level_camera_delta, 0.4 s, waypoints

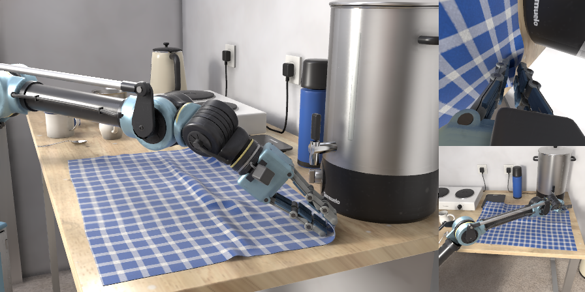R 182 365 853, 78 61 -12, 61 -79 -10, 16. Camera 1273, 0 26 96, 100 0 0

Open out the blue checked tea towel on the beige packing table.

R500500500500500500487
